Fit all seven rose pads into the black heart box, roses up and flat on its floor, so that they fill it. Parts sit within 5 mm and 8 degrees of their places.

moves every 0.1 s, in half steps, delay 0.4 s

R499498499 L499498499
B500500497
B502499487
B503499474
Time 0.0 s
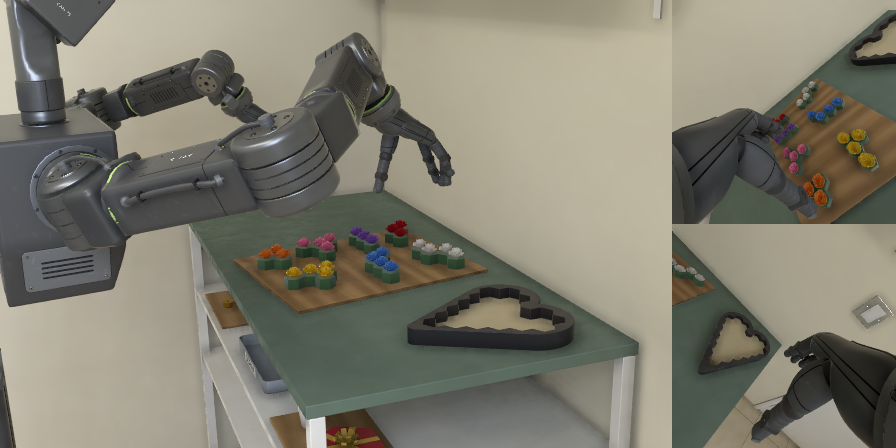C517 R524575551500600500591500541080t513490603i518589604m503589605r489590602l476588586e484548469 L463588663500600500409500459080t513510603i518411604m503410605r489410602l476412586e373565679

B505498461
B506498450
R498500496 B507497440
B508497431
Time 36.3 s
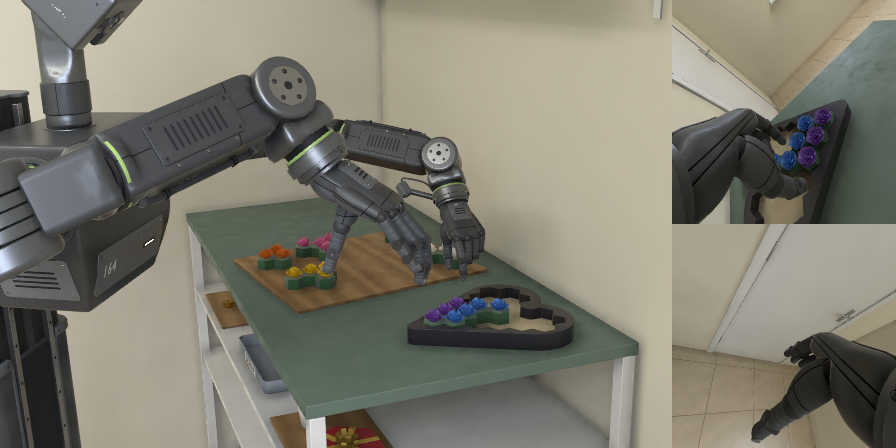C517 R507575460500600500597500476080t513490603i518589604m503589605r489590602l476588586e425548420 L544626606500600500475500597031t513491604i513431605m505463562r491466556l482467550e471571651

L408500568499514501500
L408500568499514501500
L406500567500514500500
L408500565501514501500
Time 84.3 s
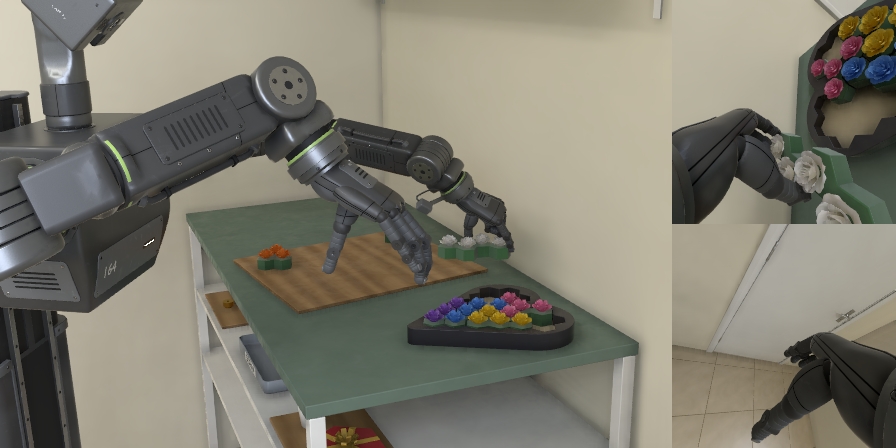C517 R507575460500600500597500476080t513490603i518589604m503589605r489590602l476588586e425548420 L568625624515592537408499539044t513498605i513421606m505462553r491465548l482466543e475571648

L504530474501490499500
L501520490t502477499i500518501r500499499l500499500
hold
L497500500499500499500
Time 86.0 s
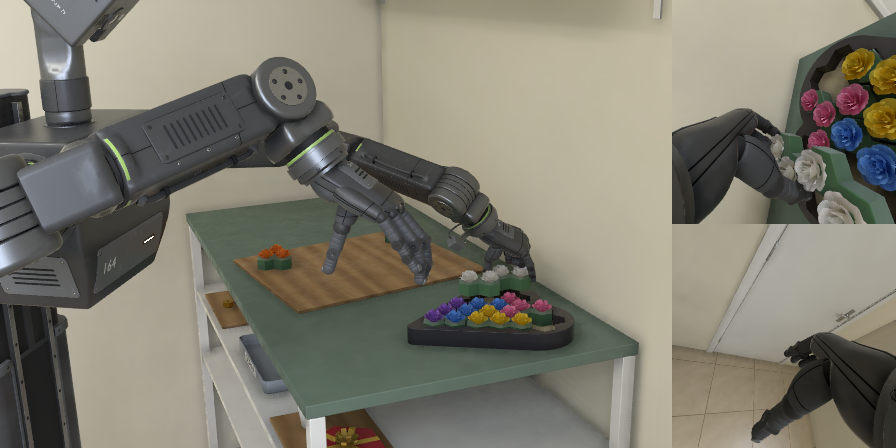C517 R507575459500600500597500476080t513490603i518589604m503589605r489590602l476588586e425547420 L573634609507591540402499520044t514498605i512421606m505462553r491464547l482465543e485575636

L497508500
hold
hold
hold
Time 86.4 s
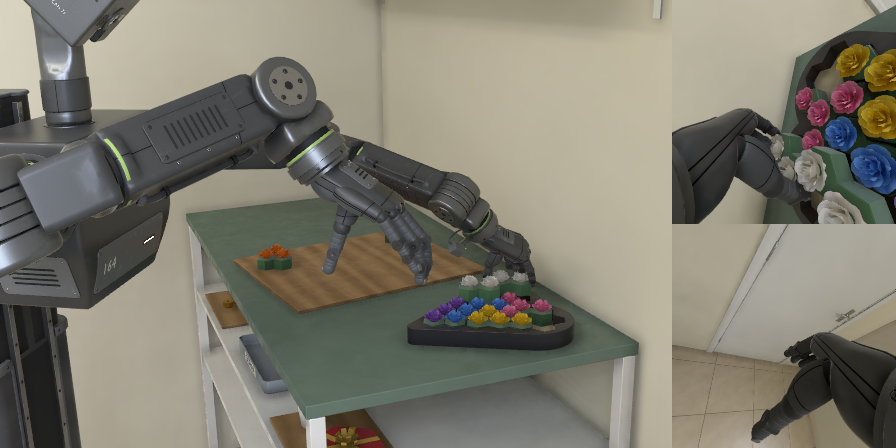C517 R507575459500600500597500476080t513490603i518589604m503589605r489590602l476588586e425547420 L573636609507591540402499520044t513498605i512421606m505462553r491464547l482465543e485576636

hold
L497500500499498501500
L497504500
L497506500
L496506499
L496506499
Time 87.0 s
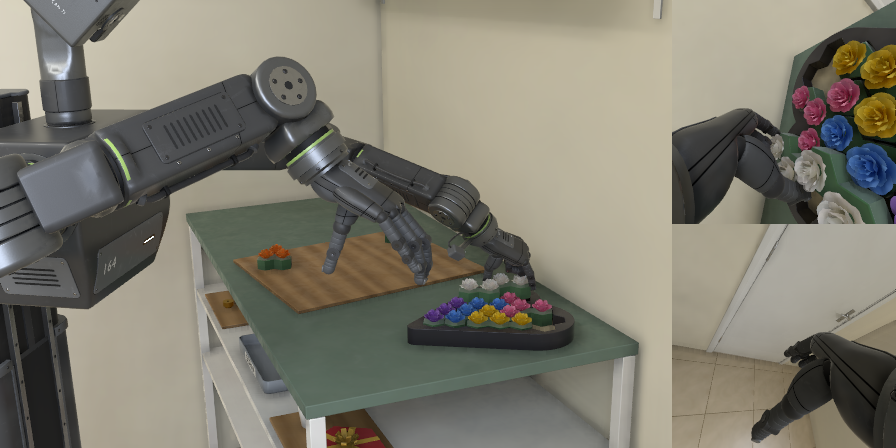C517 R507575459500600500597500476080t513490603i518589604m503589605r489590602l476588586e425547420 L573637609507591540402499520044t513498605i512421606m505462553r491464547l482465543e485577635

L496506499
L497498500
hold
hold
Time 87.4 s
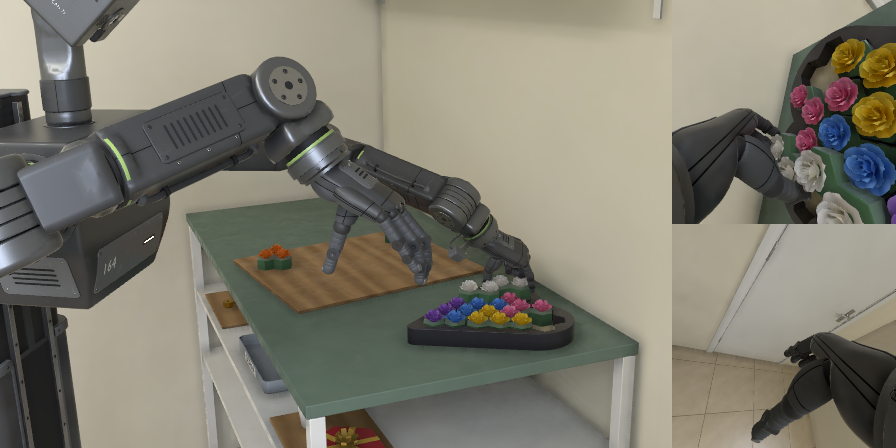C517 R507575459500600500597500476080t513490603i518589604m503589605r489590602l476588586e425547420 L573639609506592539402498519044t513498605i512421606m505462553r491464547l482465543e485577635

hold
hold
hold
Lt500478499i502518501
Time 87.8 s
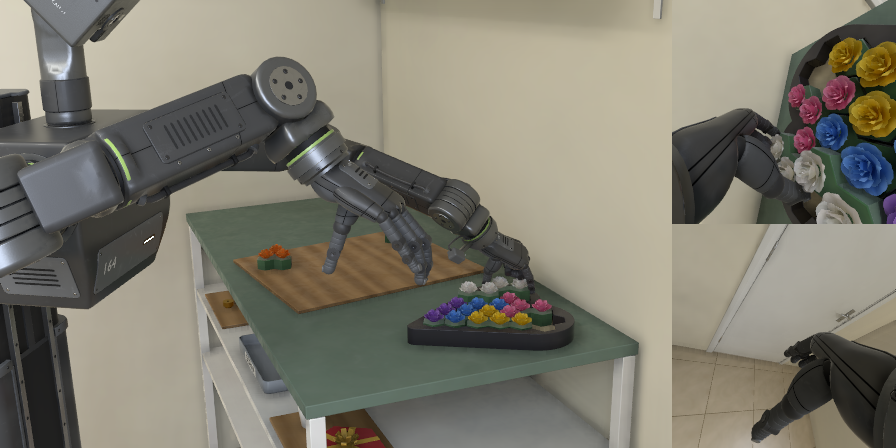C517 R507575459500600500597500476080t513490603i518589604m503589605r489590602l476588586e425547420 L572639609506592539402498519044t513498605i512420606m505462553r491464547l482465543e485577635

L500498500
hold
L500500500
L499502499
L497504500
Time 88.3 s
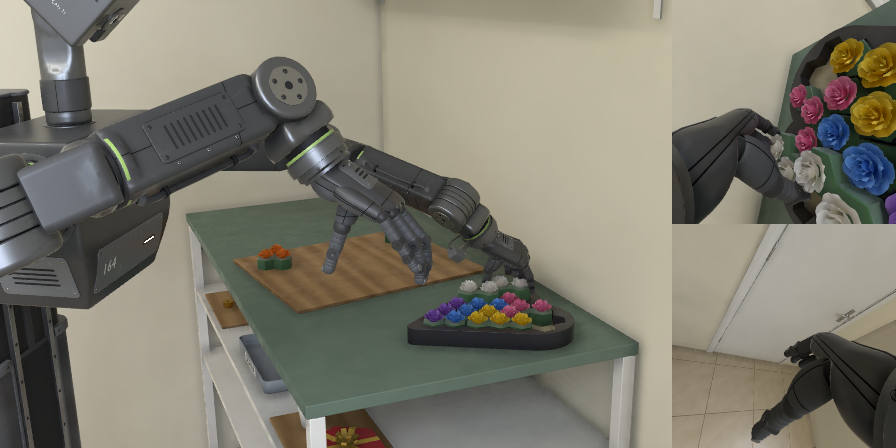C517 R507575459500600500597500476080t513490603i518589604m503589605r489590602l476588586e425547420 L572639609506592539402498519044t512498605i512420606m505462553r491464547l482465543e485577635

L497504500
L497504500
L497506500t503478499
L497498500
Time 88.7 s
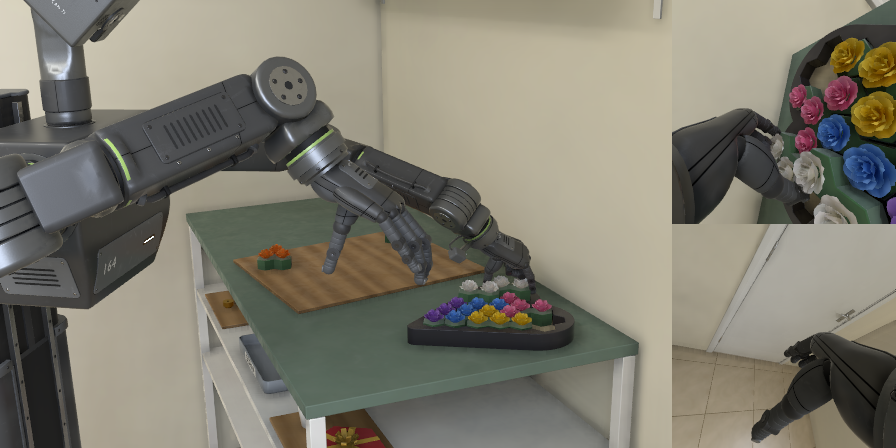C517 R507575459500600500597500476080t513490603i518589604m503589605r489590602l476588586e425547420 L573639609506592539402498519044t511498605i513420606m505462553r491464547l482465543e485577635

hold
L500494500
hold
hold
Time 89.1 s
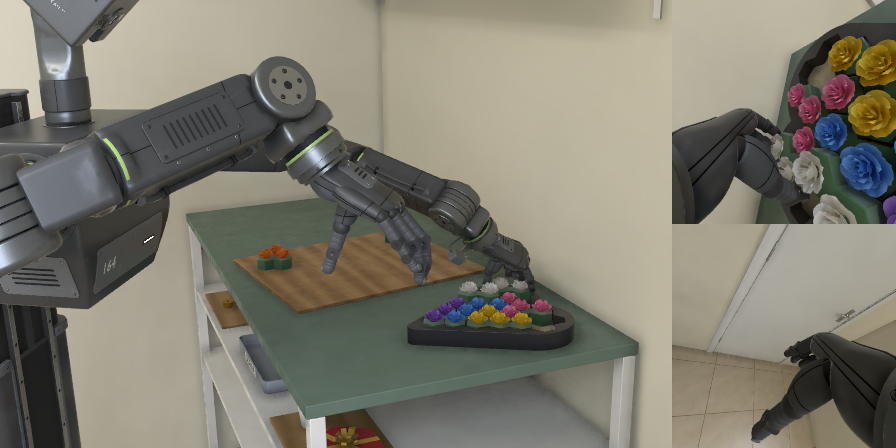C517 R507575459500600500597500476080t513490603i518589604m503589605r489590602l476588586e425547420 L572640609506592539402498519044t512498605i513420606m505462553r491464547l482465543e485578635

hold
hold
hold
L497502500
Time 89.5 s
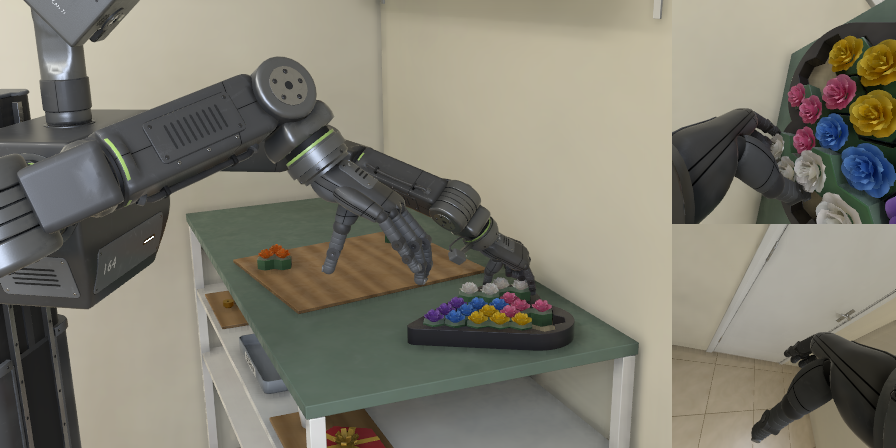C517 R507575459500600500597500476080t513490603i518589604m503589605r489590602l476588586e425547420 L573640609506592539402498519044t513498605i513420606m505462553r491464547l482465543e485578635

hold
L497504500
L497504500
L497506500
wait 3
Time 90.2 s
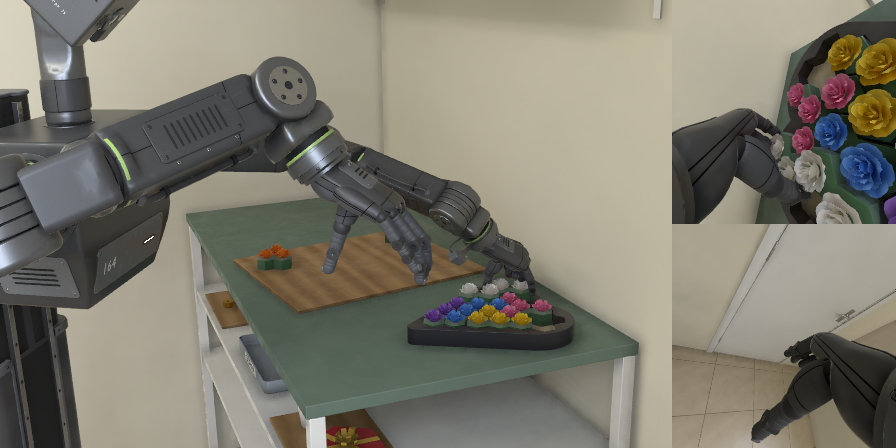C517 R507575459500600500597500476080t513490603i518589604m503589605r489590602l476588586e425547420 L573640609506592539402498519044t513498605i513420606m505462553r491464547l482465543e485578635

hold
hold
hold
L499498501
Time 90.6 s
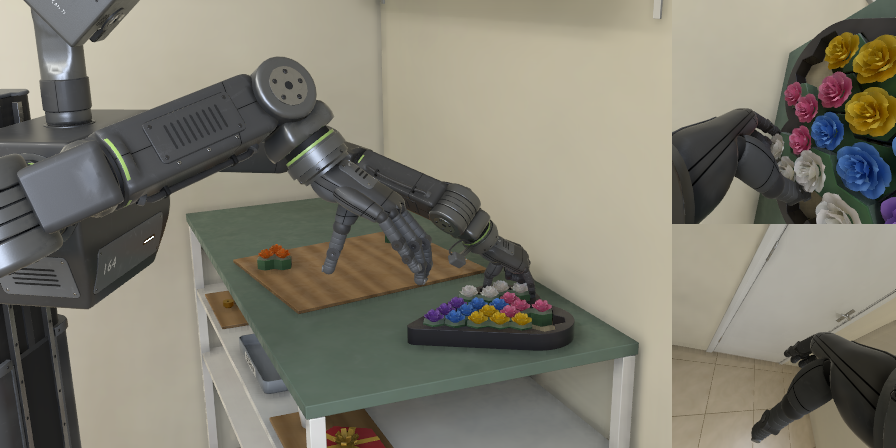C517 R507575459500600500597500476080t513490603i518589604m503589605r489590602l476588586e425547420 L573641609506592539402498519044t513498605i513420606m505462553r491464547l482465543e485578635

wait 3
Lt502484500i500513501
Lt501495500i500504500
Lt500501500i500499500
Lt499502500i500499500
Lt499502500i500499500
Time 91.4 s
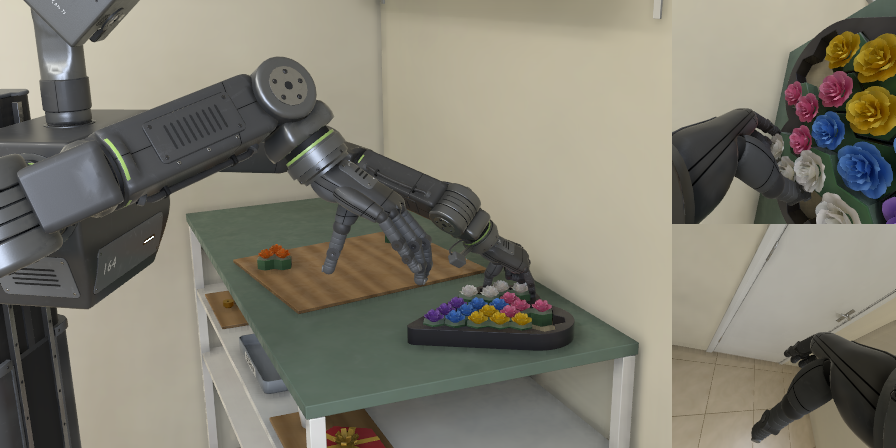C517 R507575459500600500597500476080t513490603i518589604m503589605r489590602l476588586e425547420 L573641609506592539402498519044t513498605i513420606m505462553r491464547l482465543e485578635

Lt499502500i500498500
Lt500507500i500495499m500501502r500500501l500500501
Li500495499m500501505r500502503
Lt500506499r500502506l500502504
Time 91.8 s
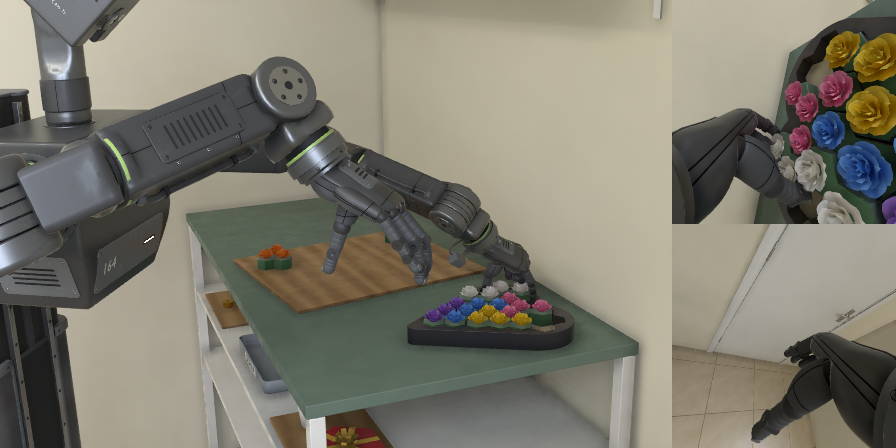C517 R507575459500600500597500476080t513490603i518589604m503589605r489590602l476588586e425547420 L573641609506592539402498519047t513500605i513418606m505462553r491464547l482465543e485578635

Li500499500m500500505r500501503l500501503
Lm500500505
Lr500500502l500500501
Lm500500503r500500502l500500501
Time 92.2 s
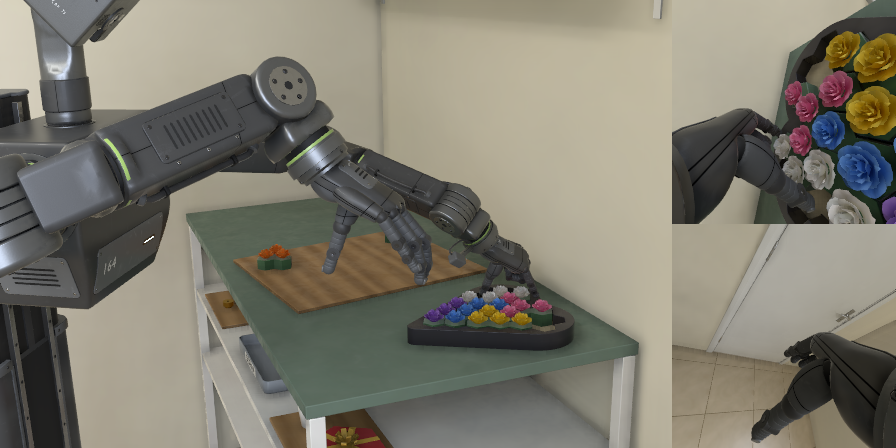C517 R507575459500600500597500476080t513490603i518589604m503589605r489590602l476588586e425547420 L573641609506592539402498519056t513507604i513413605m505463557r492465550l482466545e485578635

hold
Lr500501502l501501503
Lr500501502
L497496500t500501500i500499500
L497486500
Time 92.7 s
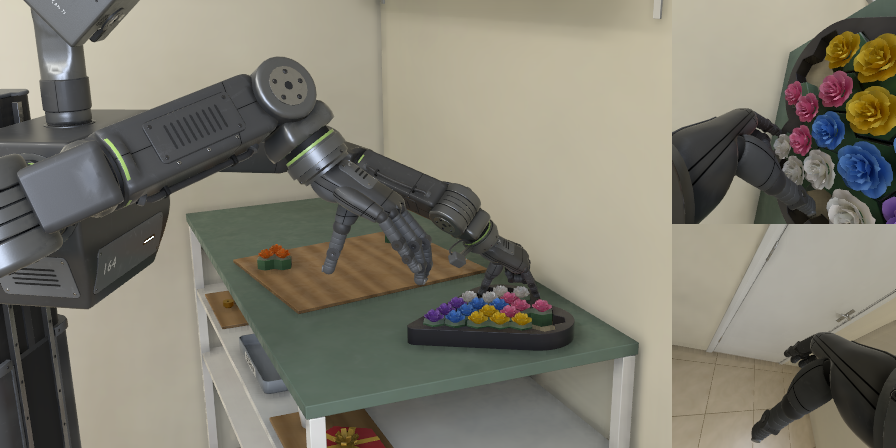C517 R507575459500600500597500476080t513490603i518589604m503589605r489590602l476588586e425547420 L573641609506592539402498519058t513509604i513413604m505463562r492466554l482467549e485578635

L497470503500498500500
L494452510500496500500
L489442525500492500500
L479440551500484500500
L469448577499476501500
L462458597497470500500
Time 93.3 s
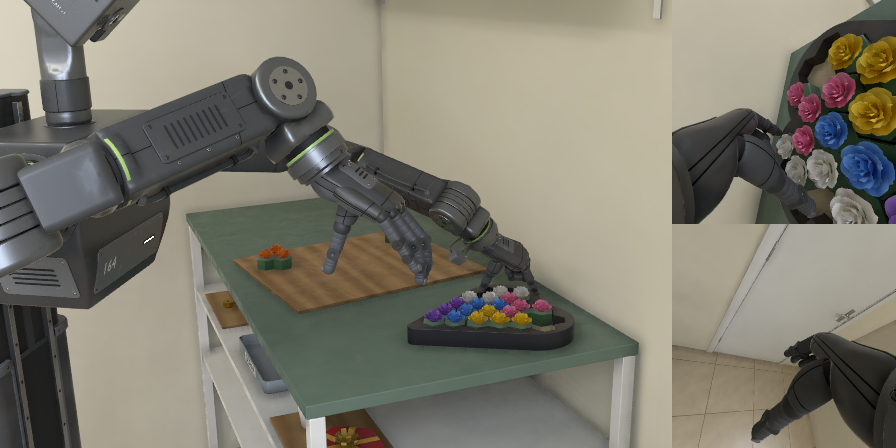C517 R507575459500600500597500476080t513490603i518589604m503589605r489590602l476588586e425547420 L573639609506592539402498519059t512510604i513413604m505463562r492466555l482468550e485578635

L460470606497468500500
L460482609497468500500
L460490609497468500500
L459496610497468500500
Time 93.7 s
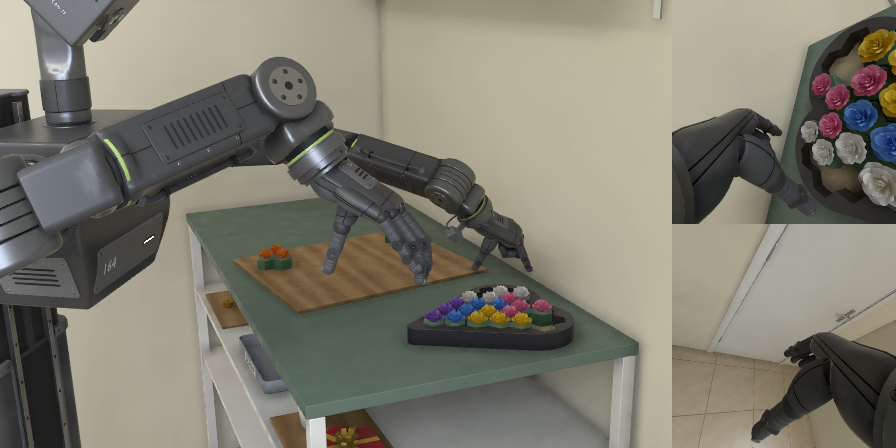C517 R507575459500600500597500476080t513490603i518589604m503589605r489590602l476588586e425547420 L570630616503592539401499511059t513509604i513413605m505463562r492466555l482468550e482574640

L459498610497466500500
L459498610499466499500
L458498607499466499500
L458498607499468499500
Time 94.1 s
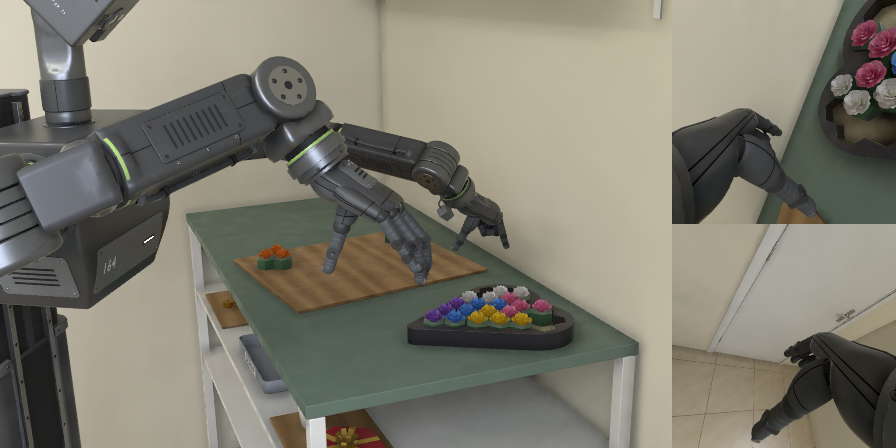C517 R507575459500600500597500476080t513490603i518589604m503589605r489590602l476588586e425547420 L562626637495593537401499490059t513509604i513413605m505463562r492466555l482468550e472572650

L457498606499468499500
L457498606499468499500
L457498606499466499500
L457498606497466497500
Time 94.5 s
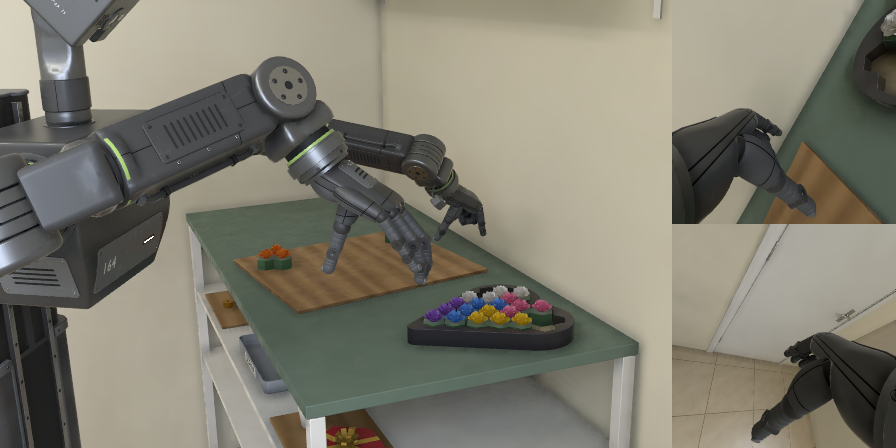C517 R507575460500600500597500476080t513490603i518589604m503589605r489590602l476588586e425547420 L555626656489593534404499471059t513509604i513413605m505463562r492466555l482468550e465571656

L458498607497466497500
L458498607499468499500
L458498607499468499500
L457502606500468497500
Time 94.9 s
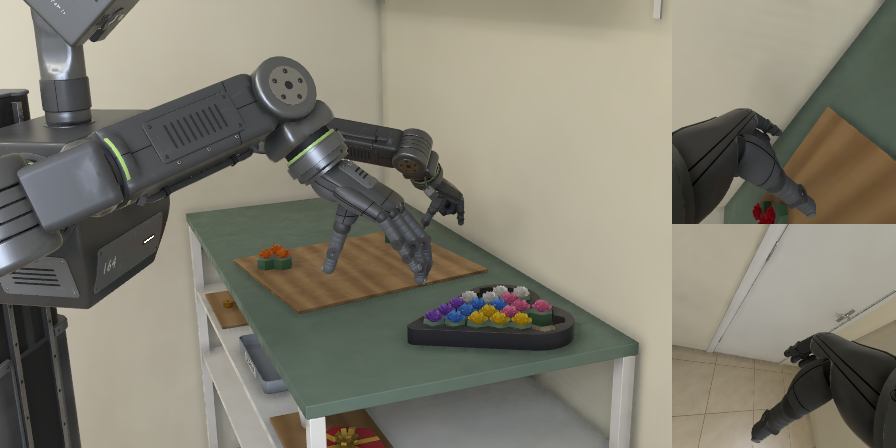C517 R507575460500600500597500476080t513490603i518589604m503589605r489590602l476588586e425547420 L548626674483594529412499453059t513509604i513413605m505463562r492466555l482468550e460570659

L457506606500466497500
L457514606500468497500e512502495
L460522603500468497500
L463524593500472497500
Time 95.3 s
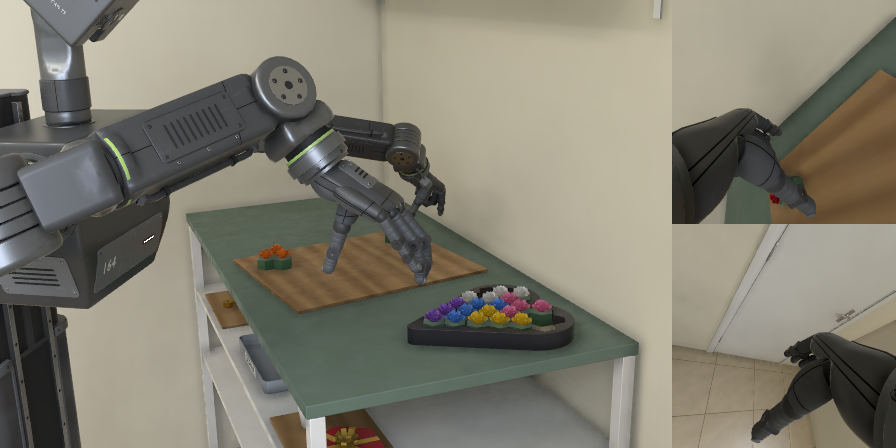C517 R507575460500600500597500476080t513490603i518589604m503589605r489590602l476588586e425547420 L542626690479595525421499438059t513509604i513413605m505463562r492466555l482468550e458570660

L468522578501476499500
L477516560501482499500
L483512541501488499500
L491506522
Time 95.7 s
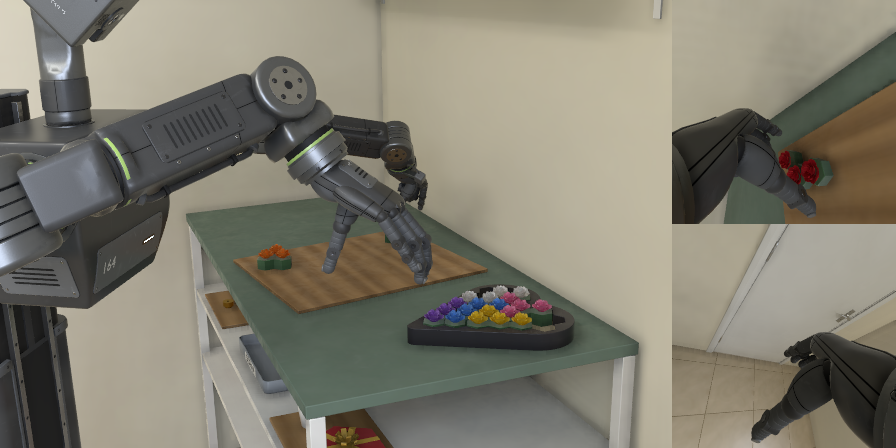C517 R507575460500600500597500476080t513490603i518589604m503589605r489590602l476588586e425547420 L534629708476595519435499424059t513509604i513413605m505463562r492466555l482468550e459570659

L495502509501496499500
hold
hold
L497496497
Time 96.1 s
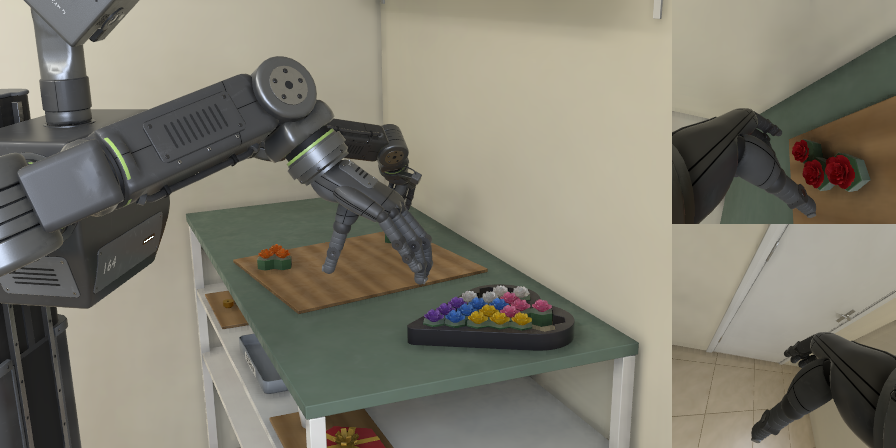C517 R507575460500600500597500476080t513490603i518589604m503589605r489590602l476588586e425547420 L530633720475596516444499417059t512509604i513413605m505463562r492466555l482468550e464573656

hold
L497498497
L497502497
L497506497
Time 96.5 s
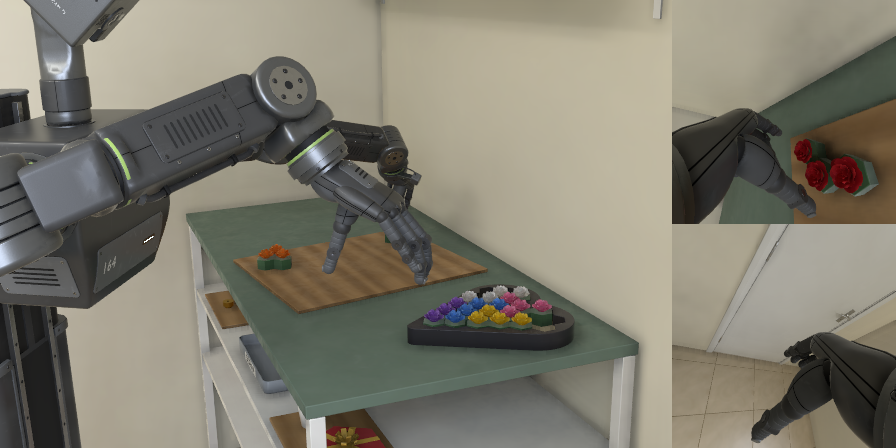C517 R507575460500600500597500476080t513490603i518589604m503589605r489590602l476588586e425547420 L530633721475596515446500416059t512509604i513413605m505463562r492466555l482468550e466574655

L497508497
L497510497
L498510496
L498512496
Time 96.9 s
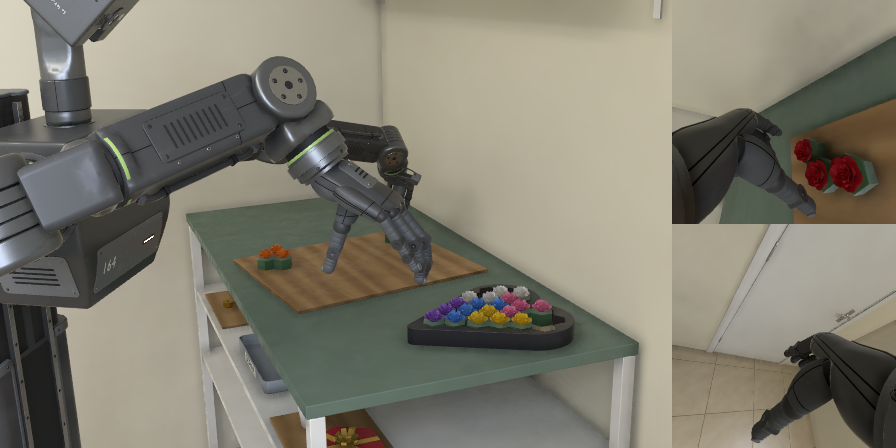C517 R507575460500600500597500476080t513490603i518589604m503589605r489590602l476588586e425547420 L529633721475596516446500416059t512509604i513413605m505463562r492466555l482468550e465574655

L498512496
L497512497
L497510497
L497510497
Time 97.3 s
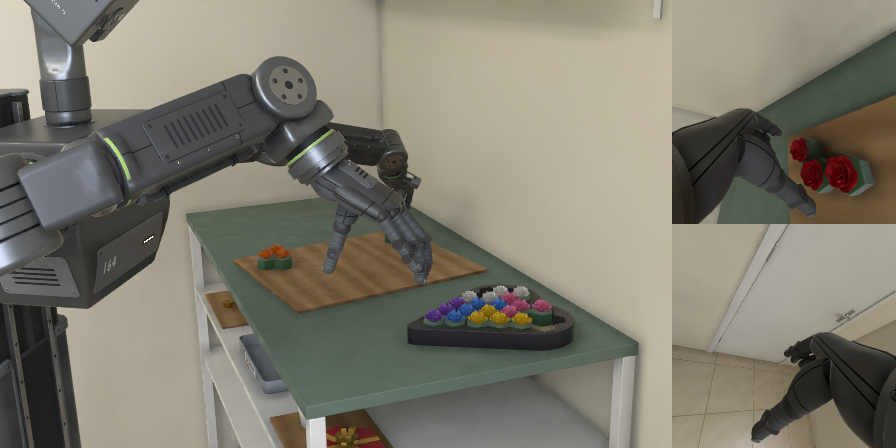C517 R507575460500600500597500476080t513490603i518589604m503589605r489590602l476588586e425547420 L529635721475596516446500416059t512509604i513413605m505463562r492466555l482468550e466575654

L497512497
L497512497
L497512497
L497512497
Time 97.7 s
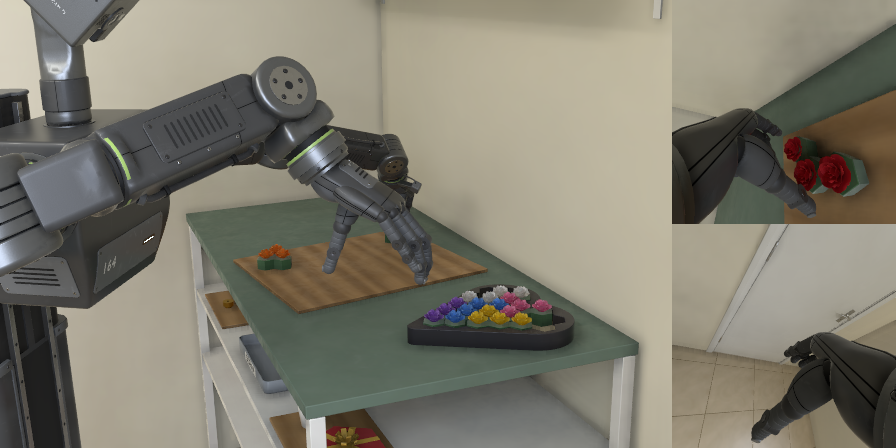C517 R507575460500600500597500476080t513490603i518589604m503589605r489590602l476588586e425547420 L529638721475596516446500416059t512509604i513413605m505463562r492466555l482468550e467576654

L497512497
L499512499
L499510499
L497510497
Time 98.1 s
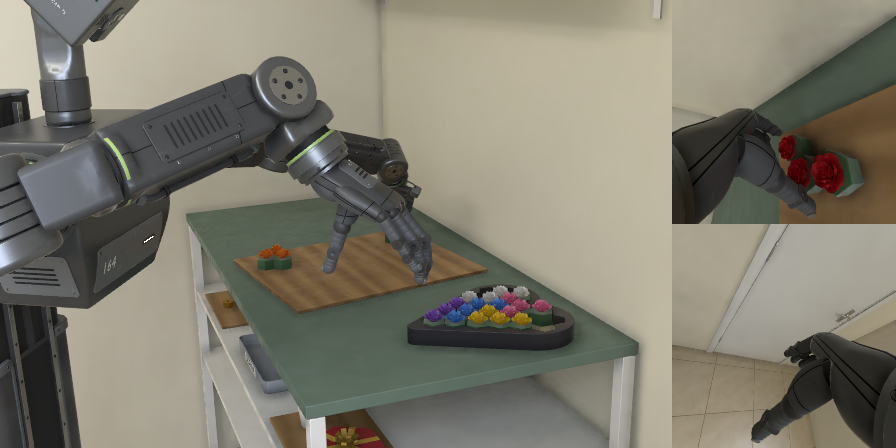C517 R507575460500600500597500476080t513490603i518589604m503589605r489590602l476588586e425547420 L529641721475596516446500416059t512509604i513413605m505463562r492466555l482468550e468578653

L497506497
hold
hold
hold
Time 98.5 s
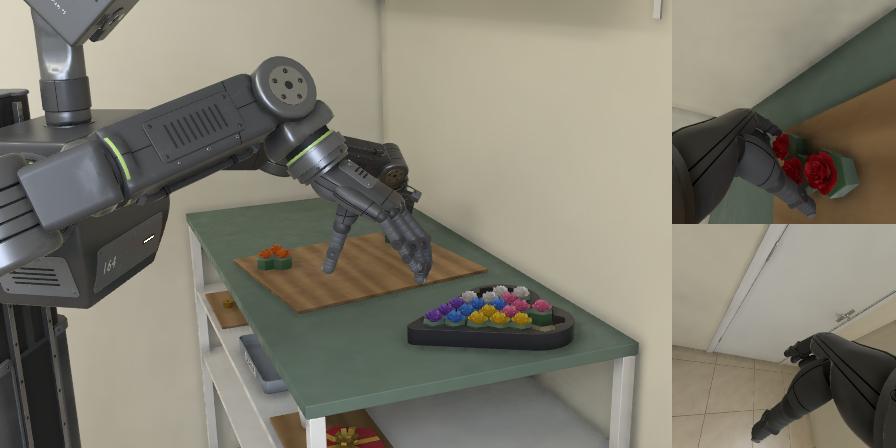C517 R507575460500600500597500476080t513490603i518589604m503589605r489590602l476588586e425547420 L530643721475596515446500416059t512509604i513413605m505463562r492466555l482468550e469580651

hold
hold
L497496497
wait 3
Lt500495501i500505501
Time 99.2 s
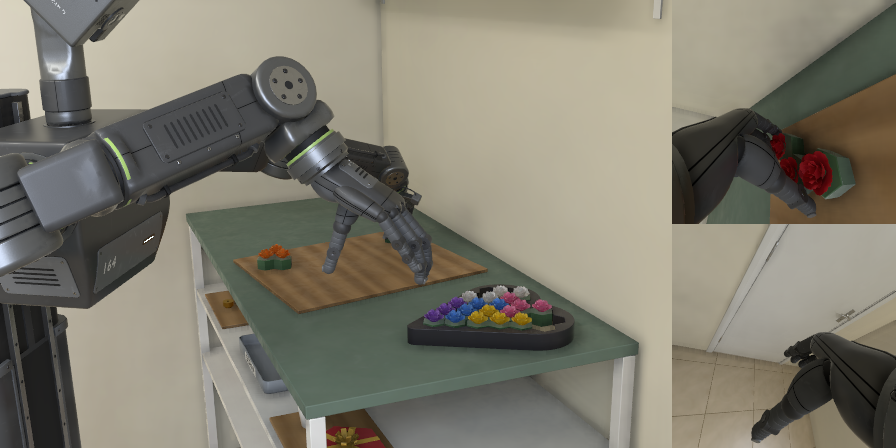C517 R507575460500600500597500476080t513490603i518589604m503589605r489590602l476588586e425547420 L530644720475596516446500416059t512509604i513413605m505463562r492466555l482468550e469580651

Li500505501
Lt500495501i500505501
Lt500500501i500498499
L497498497t500493502i500504501m500500499r500500499l500500499
Lt500485503i500511502m500500497r500500498l500500498
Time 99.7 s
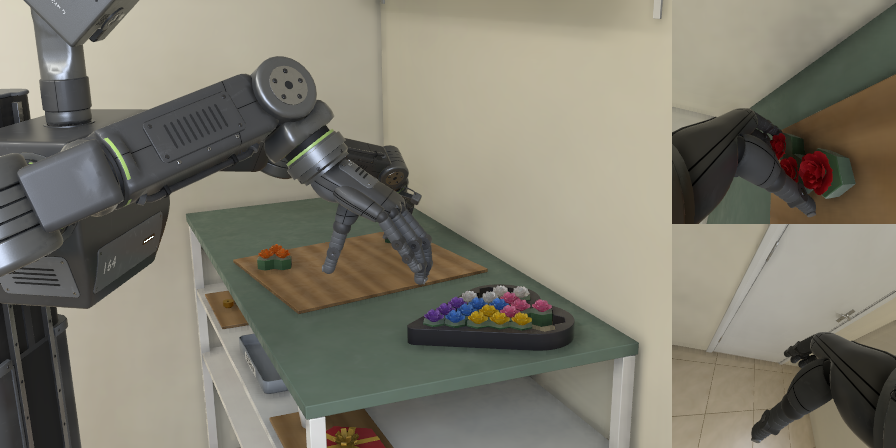C517 R507575460500600500597500476080t513490603i518589604m503589605r489590602l476588586e425547420 L529644720475596516446500416054t513507604i513418606m505463562r492466555l482468550e469580651

Lt500480503i500517502l501500498
Lm500500497r500500497l501500498
Lt501482502i501516501m500500497l501500498
Lr500500498
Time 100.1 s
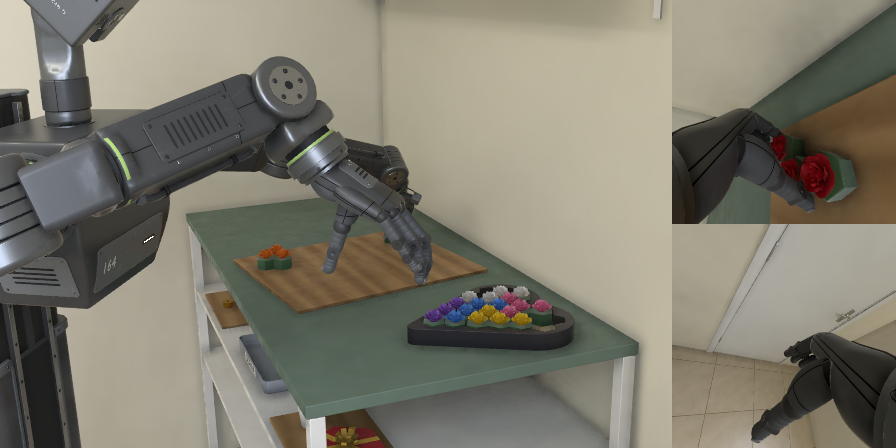C517 R507575460500600500597500476080t513490603i518589604m503589605r489590602l476588586e425547420 L530644720475596516446500416050t513505605i513420607m505463562r492466555l482468550e469580651

Lm500500497r500500498l500500498
Lr500500498l500500498
hold
Lm500500498r500500498l500499498
L497492497
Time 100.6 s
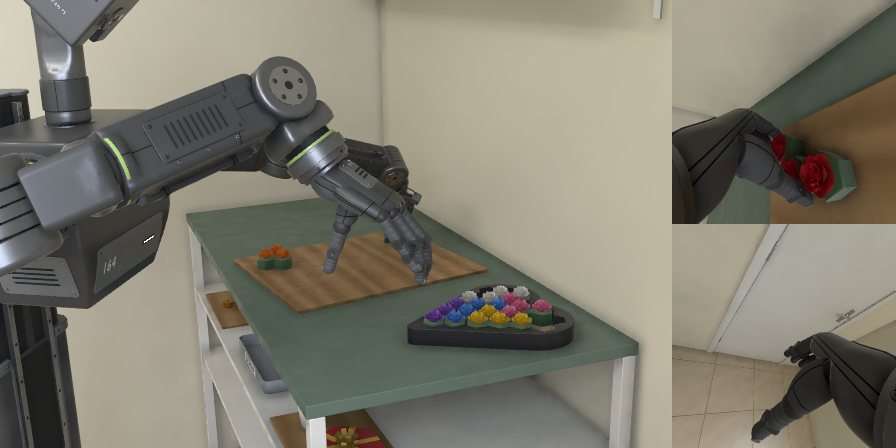C517 R507575460500600500597500476080t513490603i518589604m503589605r489590602l476588586e425547420 L529644720475596516446500416046t513502606i513423607m505463557r492466552l483467547e469580651

L497480497
L496464499501502499500i500516501m500499498r500499499l500499499
L497446497
L502434486500506500500
L510428461500512500500
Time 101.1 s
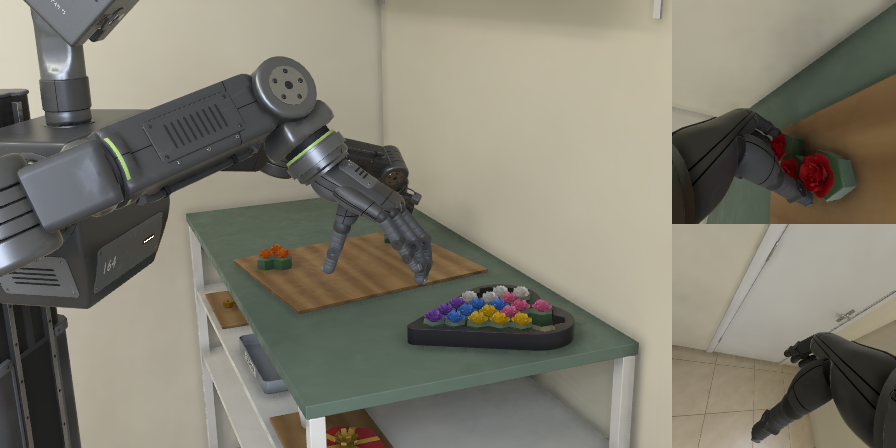C517 R507575460500600500597500476080t513490603i518589604m503589605r489590602l476588586e425547420 L529644720475596516446500416046t513502606i513423607m506463554r492467549l482467544e469580651

L520432438500518500500t500484502r500499499l500499499
L526444419500524500500
L531460410500528500500
L534476404500532500500
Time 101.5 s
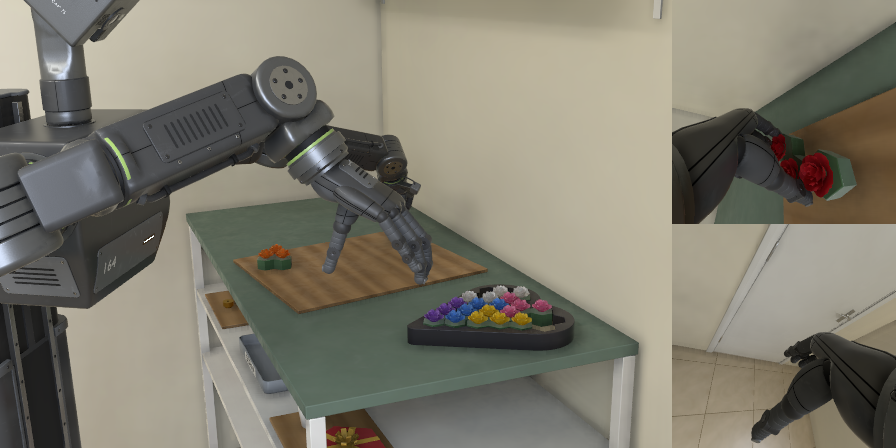C517 R507575460500600500597500476080t513490603i518589604m503589605r489590602l476588586e425547420 L530636720476596516445500417046t513501606i513423607m506462552r492466548l482466543e464575655

L535486403499532501500
L535492400497532500500
L535496400497532500500
L535498400499532499500
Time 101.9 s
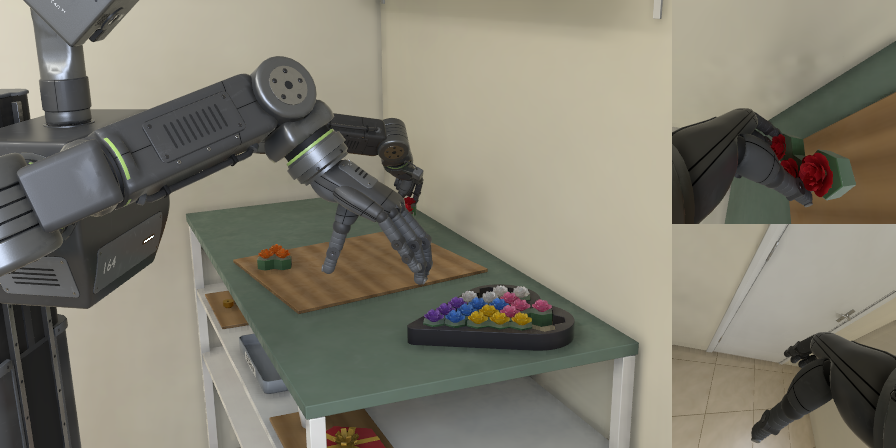C517 R507575460500600500597500476080t513490603i518589604m503589605r489590602l476588586e425547420 L534627708478595520435501424046t512501606i513422607m506462552r492465547l482465542e457570660

L535498400500532500500
L535498400500532500500
L534498402499532501500e522498490
L534498402497532500500
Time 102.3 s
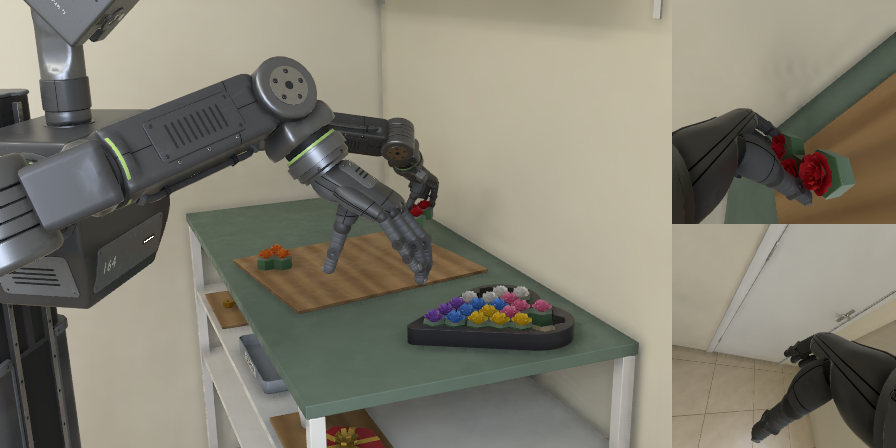C517 R507575460500600500597500476080t513490603i518589604m503589605r489590602l476588586e425547420 L542625690482595524420500440046t512501606i513422607m506462552r492465547l482465542e456569661

L535498403497532500500
L535498403500532500500
L535498403500532500500
L534498402500532500500
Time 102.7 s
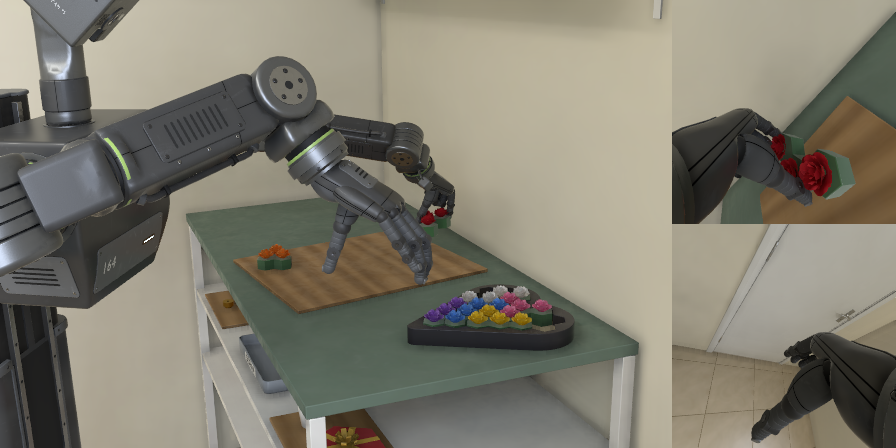C517 R507575460500600500597500476080t513490603i518589604m503589605r489590602l476588586e425547420 L547625675486595527411500454046t512501606i513422607m506462552r492465547l482465542e458570660

L534498402499530499500
L534498402499532499500e538500475
L534498402499532499500
L535498403500532500500
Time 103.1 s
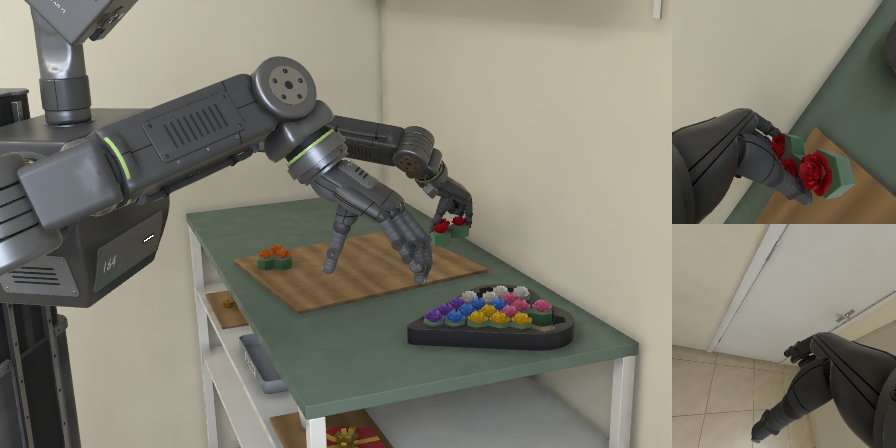C517 R507575460500600500597500476080t513490603i518589604m503589605r489590602l476588586e425547420 L554625659491595529404500471046t512501606i513422607m506462552r492465547l482465542e463570657

L535500403500532500500
L534506404500530500500
L531514410500528500500t501486502i501517501r499499500
L526520422499526499500
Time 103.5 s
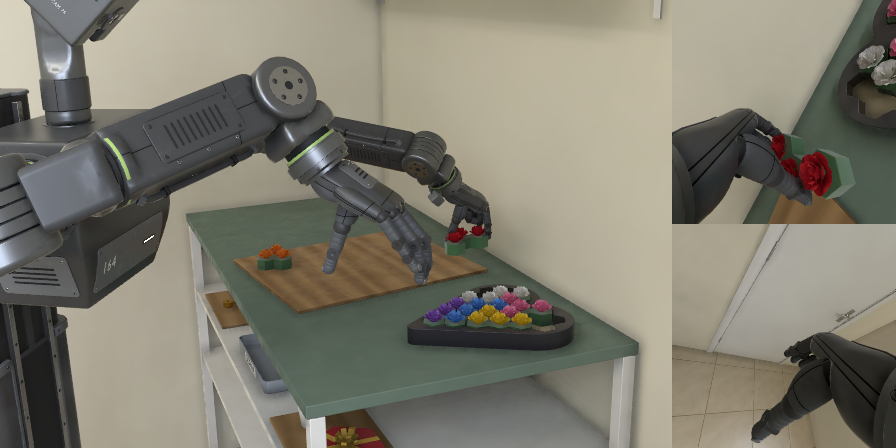C517 R507575460500600500597500476080t513490603i518589604m503589605r489590602l476588586e425547420 L561625643497595530401500490046t512501606i513422607m506462552r492465547l482465542e469570653

L519524439499520499500
L512526460499514499500
L506522478
L501514490
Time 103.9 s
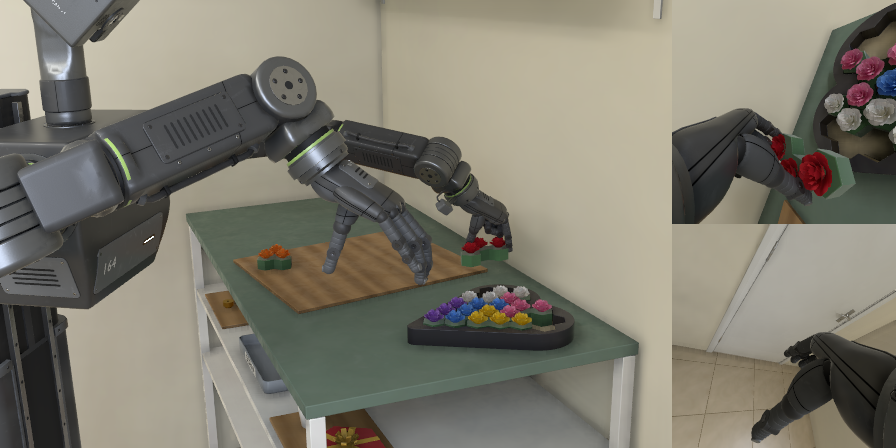C517 R507575459500600500597500476080t513490603i518589604m503589605r489590602l476588586e425547420 L567626626502595530400500508046t512501606i513423607m506462552r492465547l482465542e476572647

hold
hold
hold
hold
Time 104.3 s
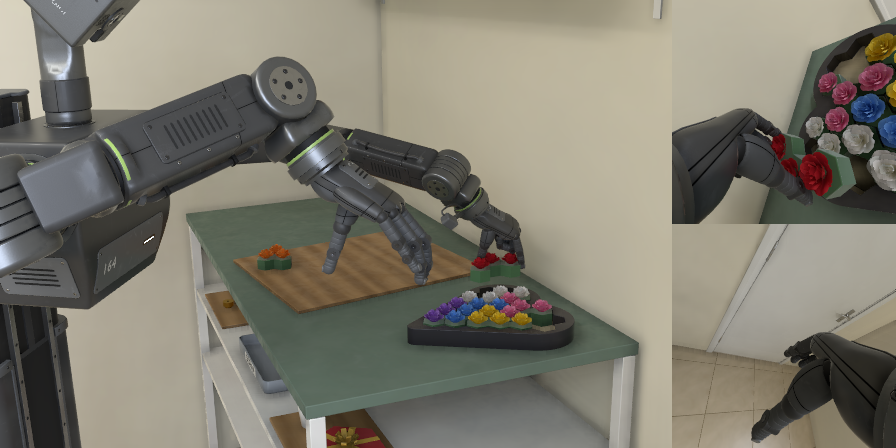C517 R507575459500600500597500476080t513490603i518589604m503589605r489590602l476588586e425547420 L570631618505596529402500517046t513501606i513423607m506462552r491464547l482465542e479574643

hold
L499498501
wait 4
L496502499504502501500
L496506499507502501500
L496510499
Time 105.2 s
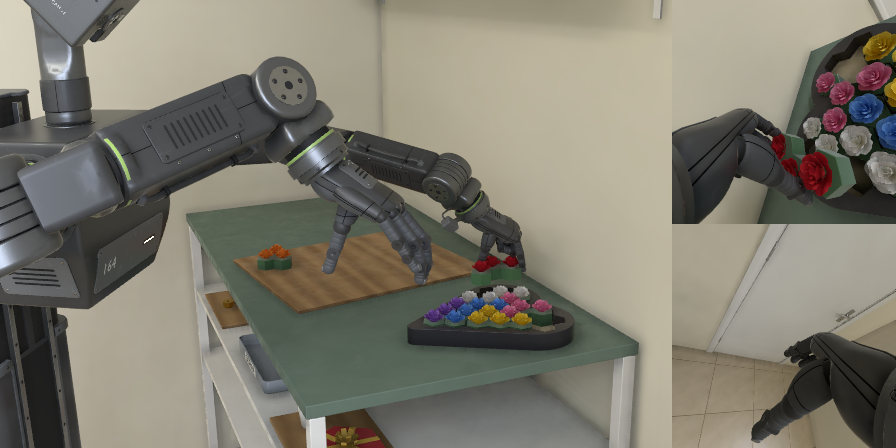C517 R507575459500600500597500476080t513490603i518589604m503589605r489590602l476588586e425547420 L571631618505596529402500518046t513501606i513423607m506462552r491464547l482465542e479574643

L496512499
L496512499
L497512500
L497512500
L497512500
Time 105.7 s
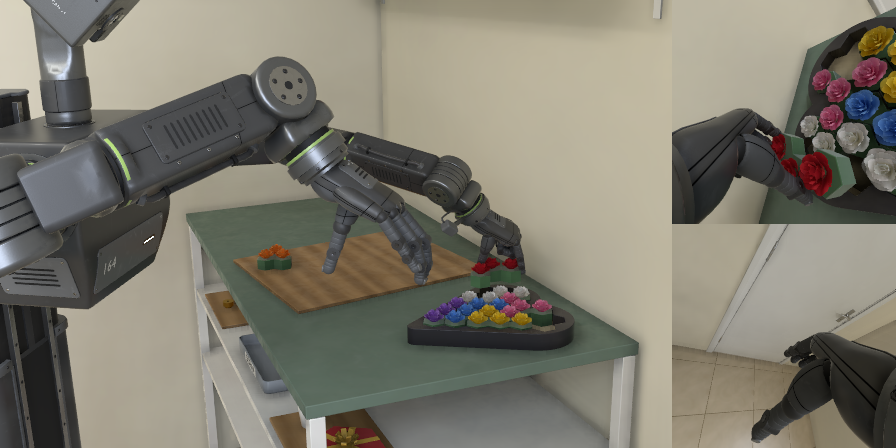C517 R507575459500600500597500476080t513490603i518589604m503589605r489590602l476588586e425547420 L570633618505595532402499518046t513501606i513423607m506462552r491464547l482465542e480575642

L497512500
L499510499
L499508499
hold
